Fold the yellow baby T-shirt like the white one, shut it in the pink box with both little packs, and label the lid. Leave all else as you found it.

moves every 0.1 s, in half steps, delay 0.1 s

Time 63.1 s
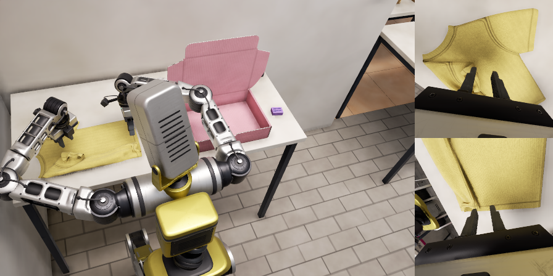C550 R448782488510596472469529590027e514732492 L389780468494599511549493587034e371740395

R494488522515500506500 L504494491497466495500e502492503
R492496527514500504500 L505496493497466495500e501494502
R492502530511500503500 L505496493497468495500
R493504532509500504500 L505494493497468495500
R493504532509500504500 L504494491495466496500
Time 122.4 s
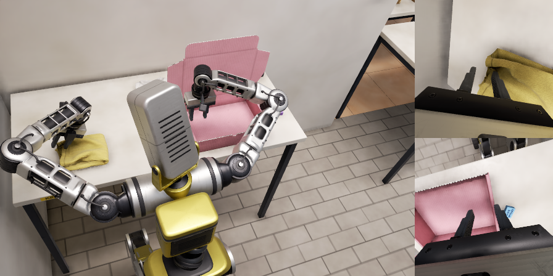C550 R514760493500600500406500467045e582728489 L382782464452586484580550533036e379722408

L497518499505500488500
L497520499505500488500
L499520498505500488500
L499518498505500488500
hold
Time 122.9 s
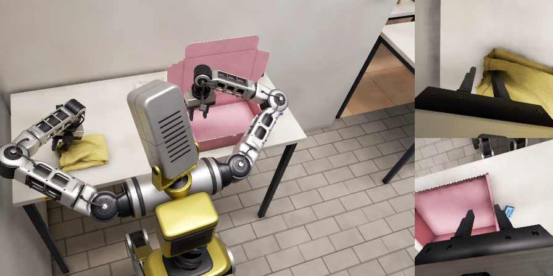C550 R514760493500600500406500467045e582728489 L382786463462591487585540535036e376725405

hold
hold
R481502495499500503500 L500496500501500497500
R460504490498500505503 L499492498502500495500
R441506485497500506500 L499486498502500492500
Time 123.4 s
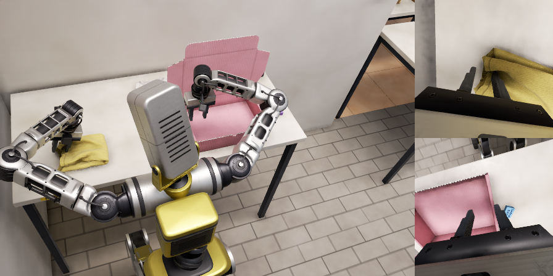C550 R512760492499600500406499467045e581728490 L382787463465593488586537535036e375726403

R427508481496500509496 L499482498504500491500
R422510480495500512500e450490517 L498480501504500491500
R420510481495500512500 L500480500503500489500
R421508483497500511500 L502480499503500489500
R420508481498500513500 L499482498504500491500
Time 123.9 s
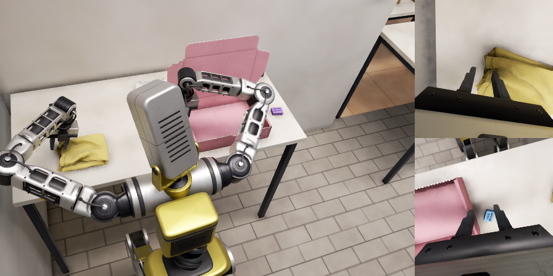C550 R493762488491600496406490467043e568726495 L382783463473596491589528536036e374726399

R422506480496500514500 L499480498504500491500
R425506481495500512497 L499478498503500489500e500492488
R423506482495500512507 L497478499503500489500
R422508484496500514500 L496476500504500491500
R424518483496500514500e452508504 L496474500502500492500
